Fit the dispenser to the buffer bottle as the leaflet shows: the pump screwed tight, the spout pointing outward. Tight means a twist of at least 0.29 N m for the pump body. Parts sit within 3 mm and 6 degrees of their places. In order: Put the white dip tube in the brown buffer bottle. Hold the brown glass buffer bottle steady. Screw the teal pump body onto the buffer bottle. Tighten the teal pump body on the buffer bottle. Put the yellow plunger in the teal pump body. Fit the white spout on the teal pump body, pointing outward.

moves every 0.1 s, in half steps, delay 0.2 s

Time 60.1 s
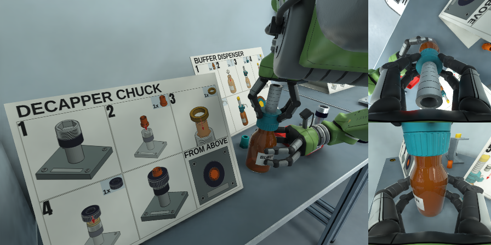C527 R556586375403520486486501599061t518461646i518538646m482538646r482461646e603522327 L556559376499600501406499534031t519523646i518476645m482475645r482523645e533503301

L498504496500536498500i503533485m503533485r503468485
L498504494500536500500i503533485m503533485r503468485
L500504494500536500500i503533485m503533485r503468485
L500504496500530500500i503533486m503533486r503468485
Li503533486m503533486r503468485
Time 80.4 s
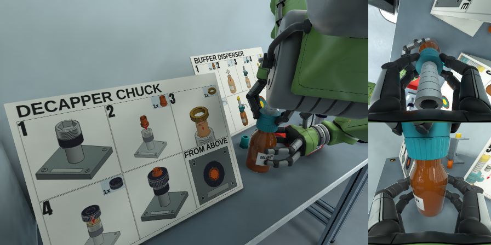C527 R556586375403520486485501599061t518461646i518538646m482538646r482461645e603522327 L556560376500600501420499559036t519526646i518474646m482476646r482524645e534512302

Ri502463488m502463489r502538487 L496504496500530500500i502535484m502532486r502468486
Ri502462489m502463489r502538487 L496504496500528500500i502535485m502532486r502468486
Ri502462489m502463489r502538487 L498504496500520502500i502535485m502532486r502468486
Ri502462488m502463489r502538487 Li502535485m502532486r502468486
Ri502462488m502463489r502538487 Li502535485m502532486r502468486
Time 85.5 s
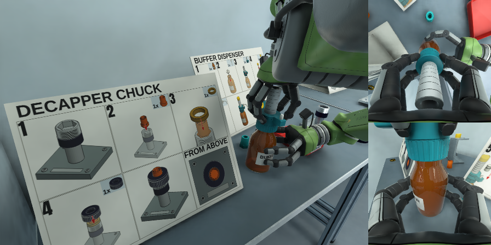C527 R556586376403520486486501599061t519461646i518538646m482538646r482461645e603522327 L556561374501600499599499512036t519526646i518474646m482476646r482524645e533504302

Ri502462488m502462489r502538487 L498502498500528500500i503535485m503532486r503468486
Ri502462488m502462489r502538487 L498502496500528500500i503535485m503532487r503468486
Ri502462488m502462489r502538487 L498504498500530500500i503535485m503532486r503468486
Ri502462488m502462489r502538487 L498502498500530500500i503535485m503532486r503468486
Ri502462488m502462489r502538487 L498502496500528500500i503535485m503532486r503468486
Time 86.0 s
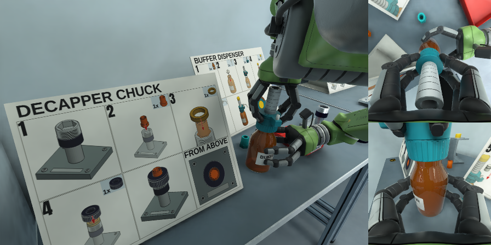C527 R556586376403520486485501599061t518461646i518538646m482538646r482461645e603522327 L556561374501600499599499486036t519526646i518474646m482476646r482524645e533503302

Ri502462488m502462489r502538487 L498504496502528500500i503535485m503532487r503468486
Ri502462488m502462489r502538487 L498502498500528500500i503535485m503532487r503468486
Ri502462488m502462489r502538487 L498502498500530500500i503535485m503532487r503468486
Ri502462488m502462489r502538487 L498502498500528500500i503535485m503532486r503468486
Ri502462488m502462489r502538487 L498502498500528500500i503535485m503532486r503468486
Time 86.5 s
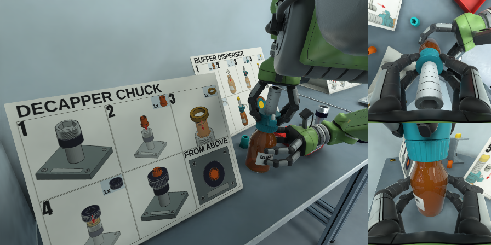C527 R556586376403520486486501599061t518461646i518538646m482538646r482461645e603522327 L555561374501600499592499461036t519526646i518474646m482476646r482524645e533502301

Ri502462488m502462489r502538487 L498502498500528500500i503535485m503532486r503468486
Ri502462488m502462489r502538487 L498502498500530500500i503535485m503532486r503468486
Ri502462488m502462489r502538487 L498502498500530500500i503535485m503532487r503468486
Ri502462488m502462489r502538487 L498502498500528500500i503535485m503532487r503468486
Ri502462488m502462489r502538487 L498502496500520500500i503535485m503532486r503468486
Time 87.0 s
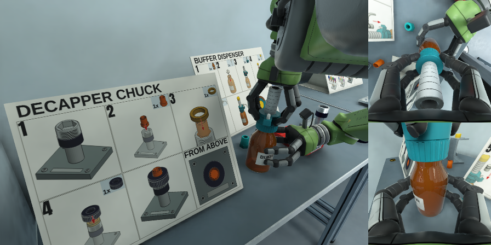C527 R556586376403520486486501599061t518461646i518538646m482538646r482461645e603522327 L555561374501600499579499438036t519526646i518474646m482476646r482524645e533501301

Ri502462488m502462489r502538487 Li503535485m503532486r503468486
Ri502462488m502462489r502538487 Li503535484m503532486r503468486
Ri502462488m502462489r502538487 Li503535484m503532486r503468486
Ri502462488m502462489r502538487 Lt499479492i503532487m503529488r503471488
Ri502462488m502462489r502538487 Lt499490497i501515496m501514496r501486496
Ri502462488m502462489r502538487 L500502498t500501500i500500501m500500501r500500501
Ri502462488m502462489r502538487 Li500499500m500499500r500501500
Ri502462488m502462489r502538487 Lt500501500i500499500m500499500r500501500
Ri502462488m502462489r502538487 Lt500501500i500498500m500498500r500501500
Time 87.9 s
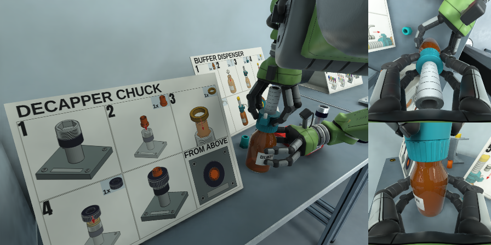C527 R556586376403520486486501599061t518461646i518538646m482538646r482461645e603522327 L555561374500600499569499428040t519528646i518472646m482475646r482526646e533501301

Ri502462488m502462489r502538487 Lt500503500i500497500m500496500r500503500
Ri502462488m502462489r502538487 Lt500511500i500489500m500487500r500512500
Ri502462488m502462489r502538487 Lt499514500i500488500m500483500r500515500
Ri502462488m502462489r502538487 Lt499508500i500491500m500489500r500511500
Ri502462488m502462489r502538487 Lm500496500r500505500
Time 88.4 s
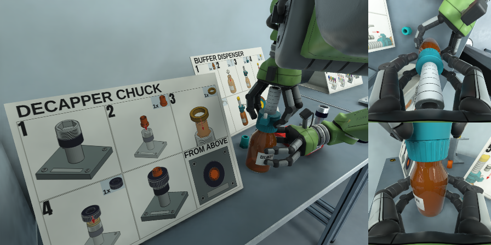C527 R556586376403520486485501599061t518461646i518538646m482538646r482461645e603522327 L555561374500600498569499428054t519536646i518465646m482466646r482533646e533501302

Ri502462488m502462489r502538487
Ri502462488m502462489r502538487
Ri502462488m502462489r502538487
Ri502462488m502462489r502538487
Ri502462488m502462489r502538487 L498474496
Ri502462488m502462489r502538487 L498438496
Ri502462488m502462488r502538487 L500440498502470500500
Ri502462488m502462489r502538487 L500472498500426502500
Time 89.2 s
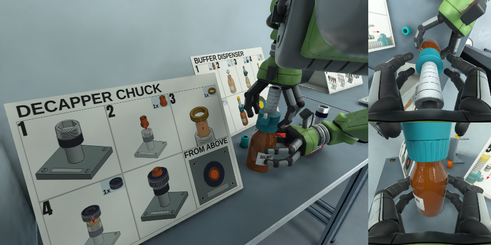C527 R556586376403520486485501599061t518461646i518538646m482538646r482461645e603522327 L555558374500600499569499428066t518541646i518459646m482459646r482541646e533498301

Ri502462488m502462489r502538487 L500496498498398500500
Ri502462488m502462489r502538487 L498500500500390500500
Ri502462488m502462489r502538487 L498500498500392500500
Ri502462488m502462488r502538487 L498500496500392500500
Ri502462488m502462488r502538487 L500500496500392500500
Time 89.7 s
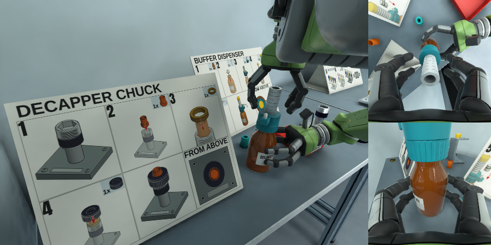C527 R556586375403520486485501599061t518461646i518538646m482538646r482461645e603522327 L555552374501600499599499484066t518541646i518459646m482459646r482541646e534500302

Ri502462488m502462488r502538487 L500500498500390500500
Ri502462488m502462489r502538487 L500498496500390500500
Ri502462488m502462488r502538487 L500498496500390500500
Ri502462488m502462488r502538487 L498500496500392500500
Ri502462488m502462488r502538487 L498500498500392500500
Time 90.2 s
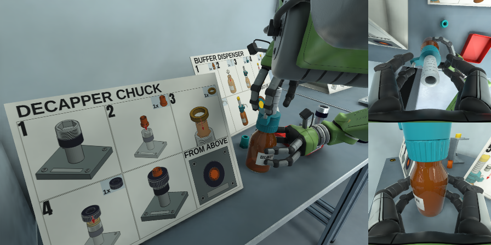C527 R556586375403520486485501599061t518461646i518538646m482538646r482461645e603522327 L556552374501600500560499580066t518541646i518459646m482459646r482541646e534505303

Ri502462488m502462488r502538487 L500500498500392500500
Ri502462488m502462488r502538487 L500500496500390500500
Ri502462488m502462488r502538487 L500500496500392500500
Ri502462488m502462488r502538487 L500498498500392500500
Ri502462488m502462488r502538487 L500498498500390500500
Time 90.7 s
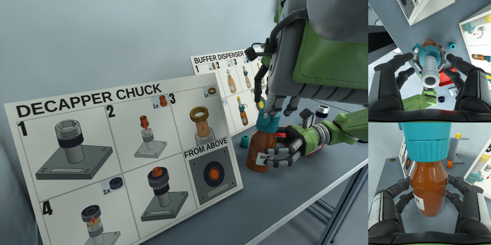C527 R556586375403520486485501599061t518461646i518538646m482538646r482461645e603522327 L556552375501600501475499597066t518541646i518459646m482459646r482541646e534508303

Ri502462488m502462488r502538487 L500498498500392500500
Ri502462488m502462488r502538487 L500516496500422500500
Ri502462488m502462488r502538487 L502534496500466500500
Ri502462488m502462488r502538487 L502540496
Ri502462488m502462488r502538487 L502530498
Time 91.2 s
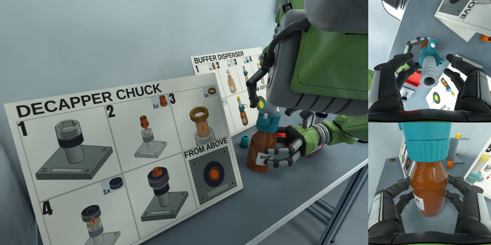C527 R556586375403520486485501599061t518461646i518538646m482538646r482461645e603522327 L556553376499600501408499539066t518541646i518459646m482459646r482541646e534512304

Ri502462488m502462488r502538487 L502516498
Ri502462488m502462488r502538487
Ri502462488m502462488r502538487
Ri502462488m502462488r502538487
Ri502462488m502462488r502538487 Lt500499500i500501500m500501500r500499500
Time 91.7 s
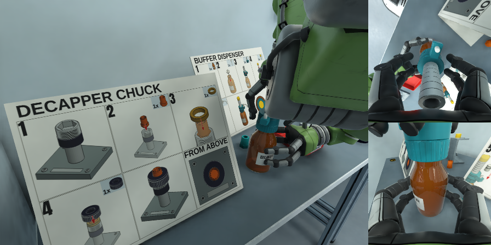C527 R556586375403520486485501599061t518461646i518538646m482538646r482461645e603522327 L557560376499600501407499537066t518541646i518459646m482459646r482541646e534515303

Ri502462488m502462488r502538487 L496498498500504500500t500495500i500505500m500505500r500495500
Ri502462488m502462488r502538487 L494498500500510500500
Ri502462488m502462488r502538487 L496498500500508500500t500495500i500505500m500505500r500495500
Ri502462488m502462488r502538487 L498498498500504500500t500496500i500505500m500505500r500495500
Ri502462488m502462488r502538487 Lt500496500i500505500m500505500r500495500
Ri502462488m502462488r502538487 Lt500496500i500505500m500505500r500495500
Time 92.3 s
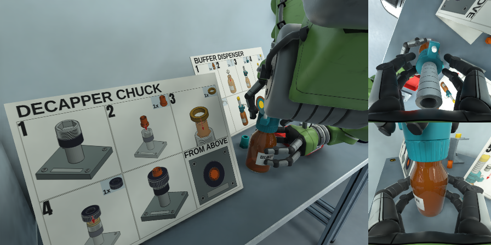C527 R556586375403520486485501599061t518461646i518538646m482538646r482461645e603522327 L556560376499600501409499541055t518535646i518464646m482464646r482536646e534515303

Ri502462488m502462488r502538487 Lt500496500i500505500m500505500r500495500
Ri502462488m502462488r502538487 Lt500496500i500505500m500504500r500495500
Ri502462488m502462488r502538487 Lt500496500i500505500m500504500r500495500
Ri502462488m502462488r502538487 Lt500496500i500505500m500504500r500495500
Ri502462488m502462488r502538487 Lt500496500i500500501m500501500r500501500
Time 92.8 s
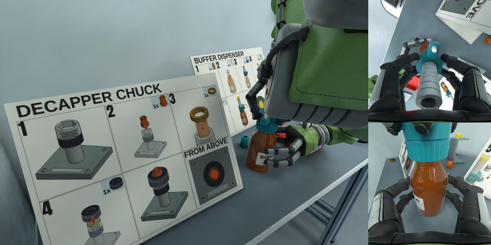C527 R556586375403520486485501599061t518461646i518538646m482538646r482461645e603522327 L556560376499600501409499541042t518529646i518472646m482471646r482529646e534514303

Ri502462488m502462488r502538487 Lt500496501i500499500m500499500r500501500
Ri502462488m502462489r502538488 L500500498500508500500t500495499i500510497m500509498r500490497
Ri502462488m502462489r502538488 L500502498500520500500t500487496i500524492m500523493r500477493
Ri502462488m502462489r502538487 L500502498500528500500t500484494i500528490m500527491r500473491
Ri502462488m502462489r502538487 L500502496500528500500i500526491r500475492
Ri502462488m502462489r502538487 L500502496500528500500t500483494i500526490m500526491r500474491
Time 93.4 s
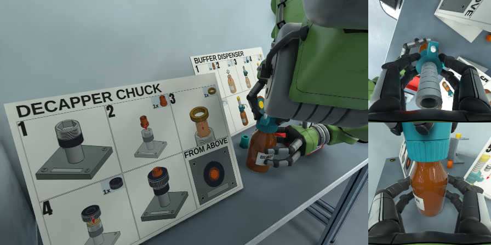C527 R556586376403520486485501599061t518461646i518538646m482538646r482461645e603522327 L556560376499600501412499547034t518525646i518474646m482473646r482526646e534514303

Ri502462488m502462488r502538487 L498502498500528500500t500481493i500529488m500529489r500472489
Ri502462488m502462488r502538487 L498502498500530498500t500479491i500532486m500532487r500468487
Ri502462488m502462489r502538488 L498502498500530500500t499477490i500534484m500534485r500466485
Ri502462488m502462489r502538488 L500502496500528500500t499478491i500534485
Ri502462488m502462489r502538487 L500502496500528500500r500467486
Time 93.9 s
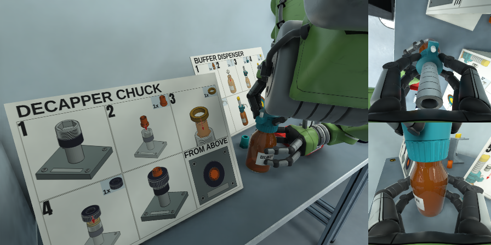C527 R556586375403520486485501599061t518461646i518538646m482538646r482461645e603522327 L556560376500600501429499570032t519524646i518476646m482475646r482525646e534514303

Ri502462488m502462488r502538487 L498502496500528500500
Ri502462488m502462488r502538487 L498502496500530500500
Ri502462488m502462489r502538488 L500502496500530500500
Ri502462488m502462489r502538488 L500504496500528500500
Ri502462488m502462489r502538488 L500502496500528500500
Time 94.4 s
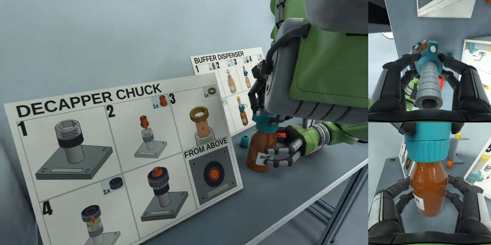C527 R556586375403520486486501599061t518461646i518538646m482538646r482461645e603522327 L556560376500600501447499585032t519524646i518476646m482475646r482525646e534513303

Ri502462488m502462489r502538487 L498502496500528500500
Ri502462488m502462489r502538488 L500504498500530500500
Ri502462488m502462489r502538488 L500502498500530500500
Ri502462488m502462488r502538487 L498502496500530500500
Ri502462488m502462489r502538487 L498502496500528500500
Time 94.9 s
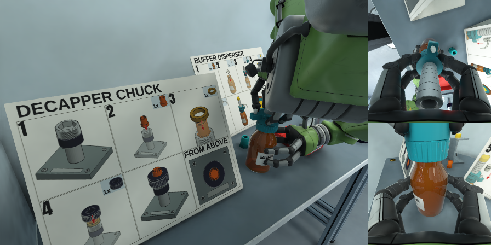C527 R556586375403520486486501599061t518461646i518538646m482538646r482461645e603522327 L557561376501600501474499596032t519523646i518476646m482475646r482525646e534512303

Ri502462488m502462489r502538488 L500502496500528500500
Ri502462488m502462489r502538488 L500502496500528500500
Ri502462488m502462489r502538488 L498502496500528500500
Ri502462488m502462489r502538488 L498504496500530500500
Ri502462488m502462489r502538488 L500504496500530500500
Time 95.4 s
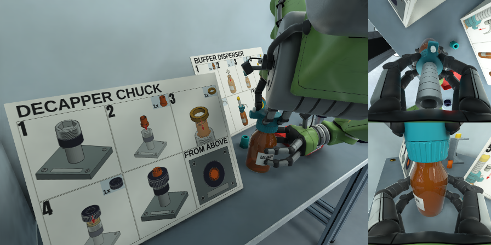C527 R556586375403520486485501599061t518461646i518538646m482538646r482461645e603522327 L557561375501600501497499600032t519524646i518476646m482475646r482525646e534512303

Ri502462488m502462489r502538488 L500502496500528500500
Ri502462488m502462489r502538488 L498502496500528500500
Ri502462488m502462489r502538488 L498502496500530500500
Ri502462488m502462489r502538488 L500504496500530500500
Ri502462488m502462489r502538488 L500502496500528500500
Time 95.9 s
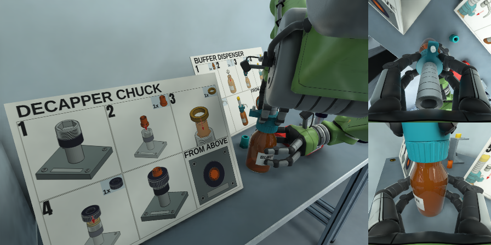C527 R556586375403520486486501599061t518461646i518538646m482538646r482461645e603522327 L556561375501600501522499597032t519524646i518476646m482475646r482525646e534511302

Ri502462488m502462489r502538488 L498502496500528500500
Ri502462488m502462489r502538488 L498502496500528500500
Ri502462488m502462489r502538488 L498504496500528500500
Ri502462488m502462489r502538488 L500504496500530500500
Ri502462488m502462489r502538488 L498502496500530500500
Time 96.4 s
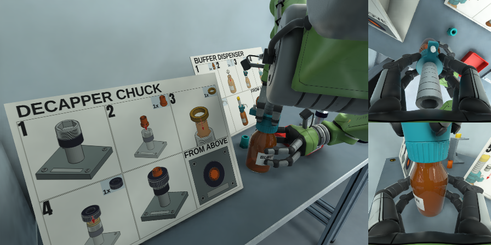C527 R556586375403520486486501599061t518461646i518538646m482538646r482461645e603522327 L556561375501600501547499588032t519524646i518476646m482475646r482525646e533510302

Ri502462488m502462489r502538488 L498502496500528500500i501533485m501534485r501467486
Ri502462488m502462489r502538488 L498504496500528500500i501533485m501534485r501467486
Ri502462488m502462489r502538488 L500502496500528500500i501533485m501534485r501467486
Rt499525495i502462488m502462489r502538488 L498502496500530500500i501533485m501533485r501467486
Ri502462488m502462489r502538488 L498502496500530500500t499478490i501533485m501533485r501467486
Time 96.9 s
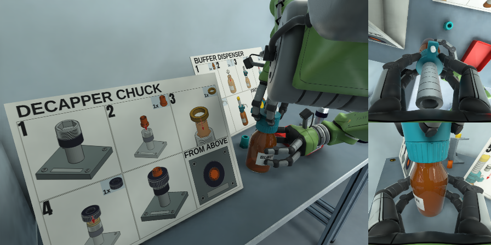C527 R556586375403520486486501599061t518461646i518538646m482538646r482461645e603522327 L556561375502600500568499573032t519524646i518476646m482475646r482525646e533510302

Ri502462488m502462489r502538488 L498504496500528500500i502533485m502533485r502467486
Ri502462488m502462489r502538488 L500504496500528502500i502533485m502533485r502467486
Ri502462488m502462489r502538488 L498502496500528502500i502533486m502533486r502467486
Ri502462488m502462489r502538488 L498502496500530500500i502533486m502533486r502467486
Ri502462488m502462489r502538488 L498502496500528500500i502533486m502533486r502467486
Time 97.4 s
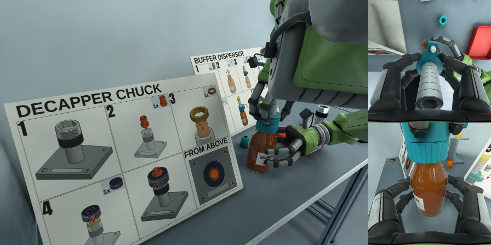C527 R556586375403520486485501599061t518461647i518538646m482538646r482461645e603522327 L556561374501600500586499551032t519524645i518476646m482475646r482525646e534508302

Ri502462488m502462489r502538488 L498502496500528500500i502533486m502533486r502467486
Ri502462488m502462489r502538488 L498504496500528500500i502533486m502533486r502467486
Ri502462488m502462489r502538488 L498502496500530500500i502533486m502533486r502467486
Ri502462488m502462489r502538488 L498502496500530500500i502533486m502533486r502467486
Ri502462488m502462489r502538488 L498504496500528500500i502533486m502533486r502467486
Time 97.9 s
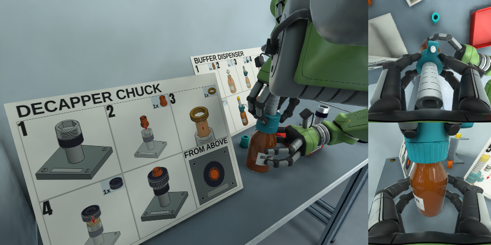C527 R556586375403520486486501599061t518461647i518538646m482538646r482461645e603522327 L556561374501600500596499529032t519524645i518476646m482475646r482525646e534508302

Ri502462488m502462489r502538488 L498504498500528500500i502533486m502533486r502467486
Ri502462488m502462489r502538488 L498502496500528500500i502533486m502533486r502467486
Ri502462488m502462489r502538488 L498502496500528500500i502533486m502533486r502467486
Ri502462488m502462489r502538488 L498502496500530500500i502533486m502533486r502467486
Ri502462488m502462489r502538488 L498502496500530500500i502533486m502533486r502467486
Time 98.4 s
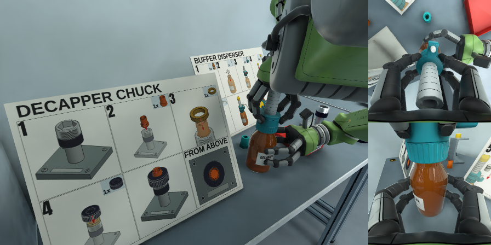C527 R556586375403520486485501599061t518461647i518538646m482538646r482461645e603522327 L556561374501600499600499503032t519524645i518476646m482475646r482525646e533507302

Ri502462488m502462489r502538488 L498502496500528500500i502533486m502533486r502467486
Ri502462488m502462489r502538488 L498504496500528500500i502533486m502533486r502467486
Ri502462488m502462489r502538488 L498504498500528500500i502533486m502533486r502467486
Rt500525495i502462488m502462489r502538488 L498502496500520502500i502533486m502533486r502467486
Ri502462488m502462489r502538488 L498502496i502533486m502533486r502467486
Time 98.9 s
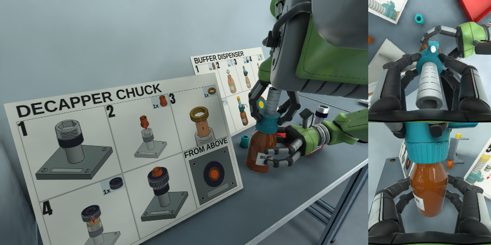C527 R556586375403520486485501599061t518461647i518538646m482538646r482461645e603522327 L555561374501600499597499477032t519524645i518476646m482475646r482525646e533506302

Ri502462488m502462489r502538488 L498502496500502500500i502533486m502533486r502467486
Ri502462488m502462489r501538488 Li502533485m502533485r502467486
Ri502462488m502462489r501538488 Li502533485m502533485r502467486
Ri501462488m502462489r501538488 L498502496500508500500i502533486m502533486r503467486
Ri501462488m501462489r501538488 L498504498500520500500i503533486m503533486r503467486
